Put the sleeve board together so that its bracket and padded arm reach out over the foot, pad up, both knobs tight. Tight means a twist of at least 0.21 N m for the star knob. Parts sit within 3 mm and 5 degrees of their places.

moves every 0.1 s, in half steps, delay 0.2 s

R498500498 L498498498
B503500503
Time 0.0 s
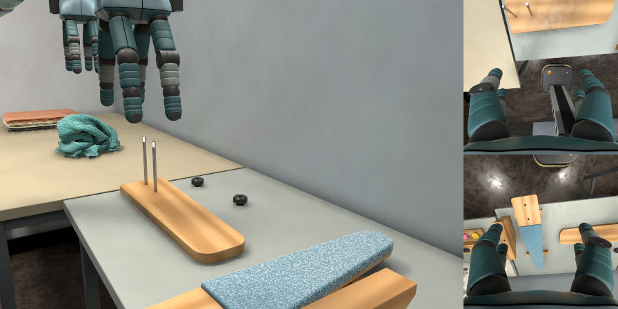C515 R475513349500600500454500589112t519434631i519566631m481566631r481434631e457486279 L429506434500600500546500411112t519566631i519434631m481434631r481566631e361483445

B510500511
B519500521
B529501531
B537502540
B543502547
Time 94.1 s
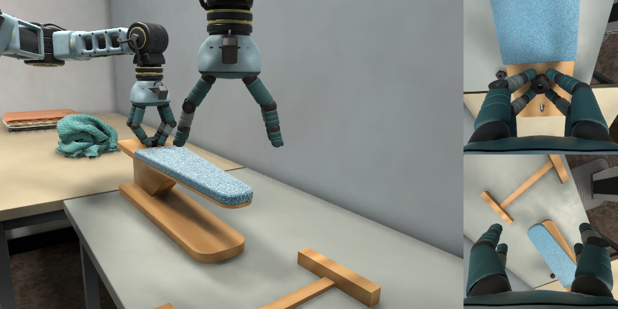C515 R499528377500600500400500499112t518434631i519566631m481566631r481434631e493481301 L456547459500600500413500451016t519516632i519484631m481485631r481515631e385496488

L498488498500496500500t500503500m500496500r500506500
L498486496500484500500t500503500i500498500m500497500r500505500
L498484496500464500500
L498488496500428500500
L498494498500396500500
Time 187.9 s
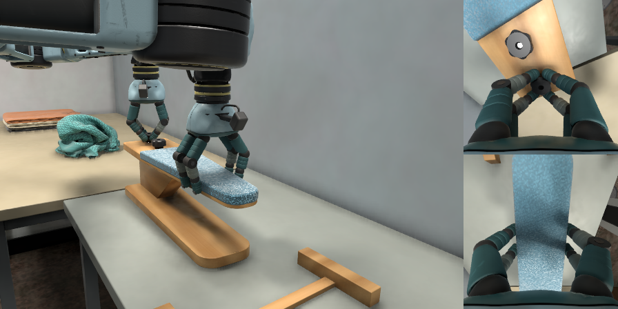C515 R493553403500600500416500446063t519462631i519540631m481543631r481458631e491492326 L452547470501600500400501493003t520509629i519491630m481491630r481510630e377498487

Li501520489m501519490r501478488
Lt498491496i501519490m501518491r501480489
Lt498492497i501517492m501516492r501482491
L498496498t499495498i501512495m501511495r501487494
Lt500498499i500504498m500504498r500495498
Lt500501500i500499500m500499500r500501500
Lt500502500i500498500m500498500r500502500
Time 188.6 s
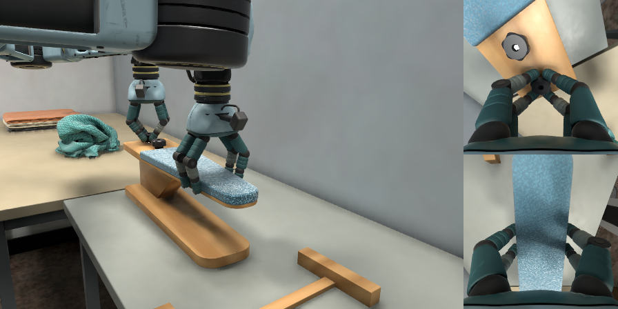C515 R493553403500600500416500446063t519462631i519540631m481543631r481458631e491492326 L452547470501600500400501497003t519510629i519490630m481490630r481510630e377498487

hold
hold
Lt500505500i500494500m500494500r500506500
L498492496t499509501i500491500m500491500r500508500
L498488496500498500500t499510501i500490500m500490500r500509500
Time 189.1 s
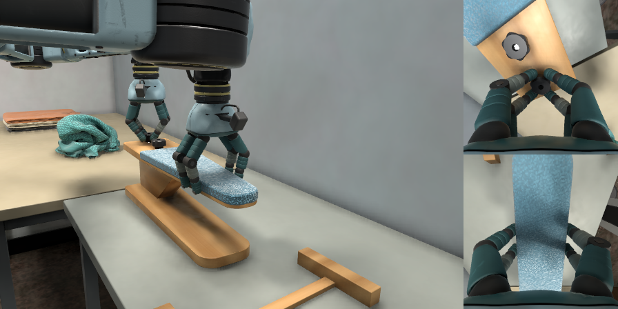C515 R493553403500600500416500446063t519462631i519540631m481543631r481458631e491492326 L452547470501600500400501497009t520512630i519487631m481488630r481513631e377498487

L498484498500486500500t499507501i500491500m500491500r500508500
L496484498500466500500i500496500m500495500r500505500
L496488498500430500500r500502500
L498492498500398500500
L498496498500376500500
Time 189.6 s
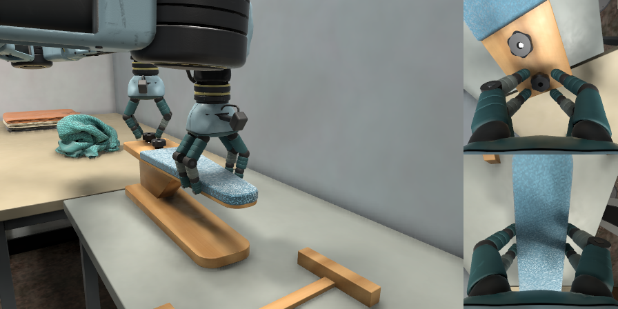C515 R493553403500600500416500446063t519462631i519540631m481543631r481458631e491492326 L452545470501600500401501485030t519523631i519476631m481476631r481524631e377498487

L498498498500368500500
L498500498500366500500
L498500498500366500500
L498498498500366500500
L498498498500366500500
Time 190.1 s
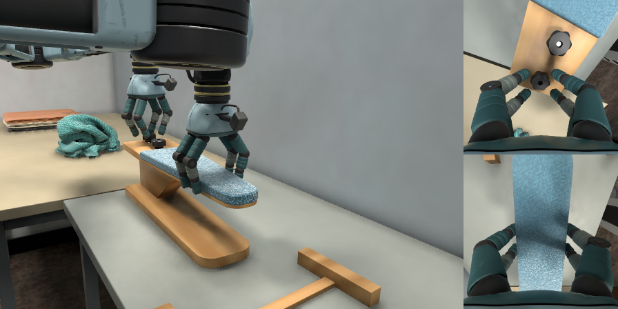C515 R493553403500600500416501446063t519462631i519540631m481543631r481458631e491492326 L452544470500600500450500414031t519523631i519476631m481476631r481524631e377498487

L498498498500366500500
L498498498500364500500
L498498498500364500500
L498498498500364500500
L498498498500366500500
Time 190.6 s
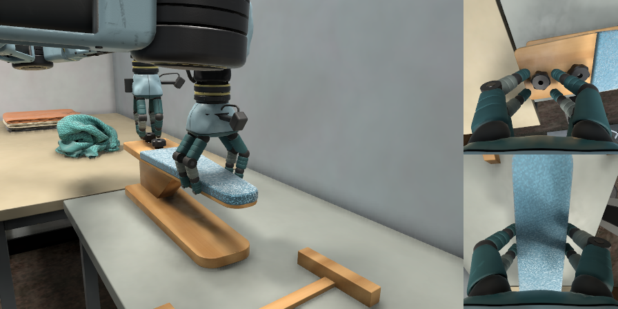C515 R493553403500600500416500446063t519462631i519540631m481543631r481458631e491492326 L452544470500600500544500410031t519523631i519476631m481476631r481524631e377498487

L498498498500366500500
L500498498500366500500
L500498496500366500500
L500500498500364500500
L498500498500364500500
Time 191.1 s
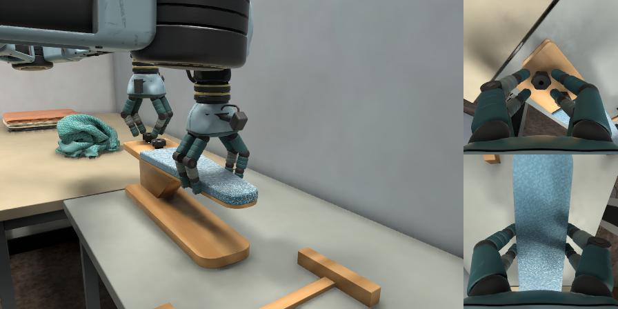C515 R493553403500600500416501446063t519462631i519540631m481543631r481458631e491492326 L452544470500600500599500487031t519523631i519476631m481476631r481524631e377499487

L498500498500364500500
L498498498500366500500
L498498498500366500500
L498498498500366500500
L498498498500366500500e504498500
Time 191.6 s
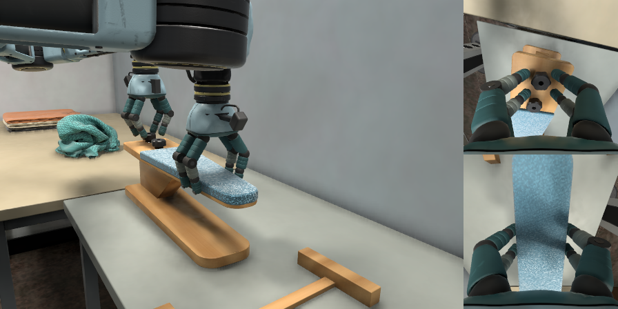C515 R493553403500600500416500446063t519462631i519540631m481543631r481458631e491492326 L452544470500600500565500576031t519523631i519476631m481476631r481524631e377499487

L498498498500366500500
L498498498500364500500
L498500498498370500500t500498500i500502500m500503500r500498500
L498502498498394500500t500496499i500506499m500505499r500494499
L498504498500424500500t500499500i500502500m500502500r500498500
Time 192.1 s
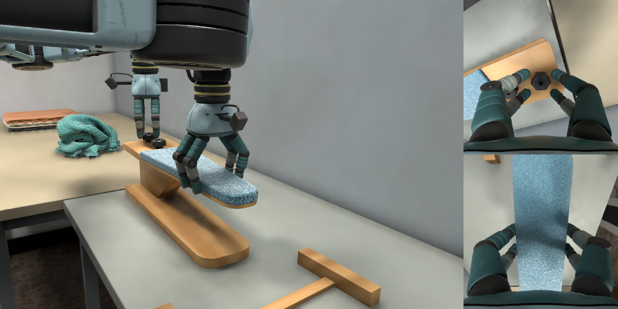C515 R493553403500600500416501446063t519462631i519540631m481543631r481458631e491492326 L452544470500600500473500596031t519523631i519476631m481476631r481524631e377499487

L498510498500456500500t500496499i500507498m500507498r500493498
L498514496t500501501i500499501m500499501r500501501
L498512496m500499501
hold
hold
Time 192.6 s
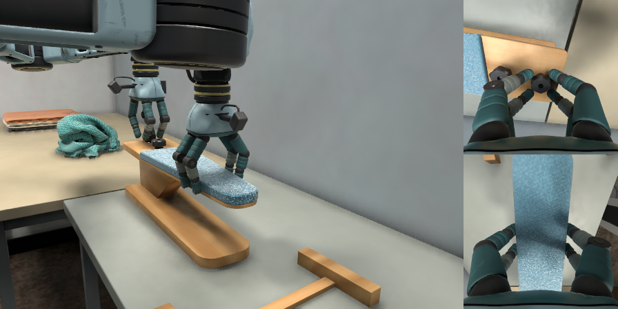C515 R493553403500600500416500446063t519462631i519540631m481543631r481458631e491492326 L452546470500600500435500576023t519520631i519481630m481480630r481519630e377499487

hold
L498498500
L500498500t500495500i500505500m500505500r500495500
hold
Lt500494500i500506500m500505500r500495500
Lt500495500i500505500m500505500r500495500
Lt500495500i500505500m500505500r500495500
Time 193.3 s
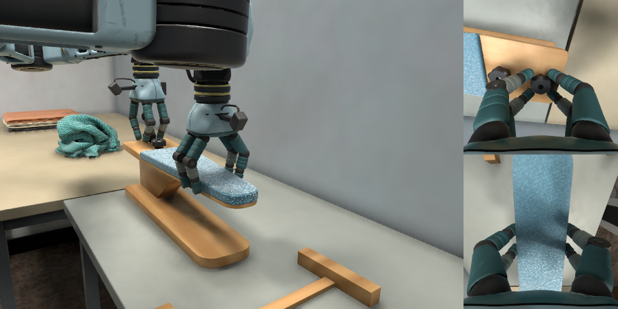C515 R493553403500600500416500446063t519462631i519540631m481543631r481458631e491492326 L452547470500600500435500576018t519517631i519483631m481483631r481517631e377499487

Lt500494500i500505500m500505500r500495500
Lt500499500i500501500m500502500r500499500
L498500498500510500500t500494497i500510496m500509496r500491496
L498500498500528500500t500488494i500519491m500517492r500482491
L498500498500562500500t500484492i500525487m500524488r500475487
L498500498500596500500i500523488m500522489r500477488
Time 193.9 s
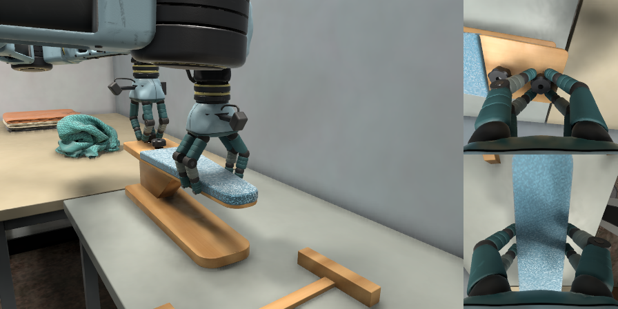C515 R493553403500600500416501446063t519462631i519540631m481543631r481458631e491492326 L452547470500600500436500576010t519513632i519486632m481487631r481514631e377499487

L498498500502618500500
L498498500502626500500i500522488
L498498500502630500500
L498498498500630500500
L498498498500630500500
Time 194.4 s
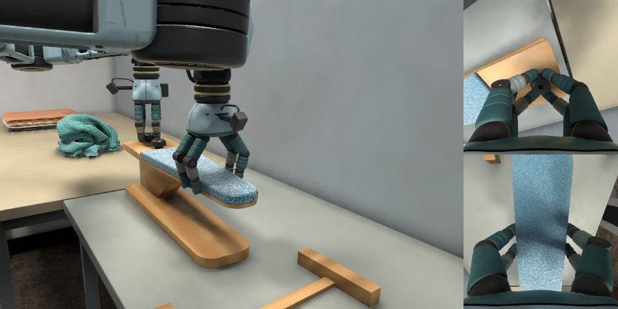C515 R493553403500600501416501446063t519462631i519540631m481543631r481458631e491492326 L452547470500600500495500600003t520509629i519490630m481491630r481510630e377499487

L498498498500630500500
L498498498502632498500
L498498498502632498500
L498498498500630498500
L498498498500630500500
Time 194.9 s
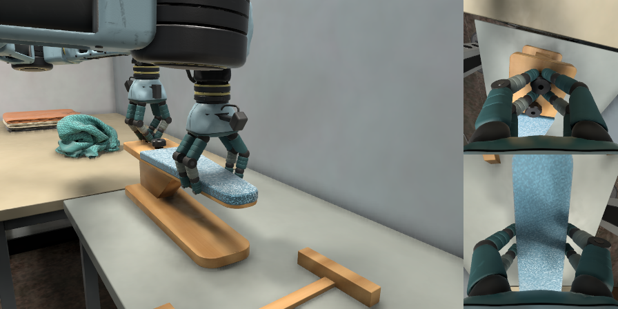C515 R493553403500600500416500446063t519462631i519540631m481543631r481458631e491492326 L452547470500600500578500562003t520509629i519490630m481491630r481510630e377499487

L500498498500630500500
L500498498502632500500
L498498498502630498500
L498498498500630498500
L498496498500630500500
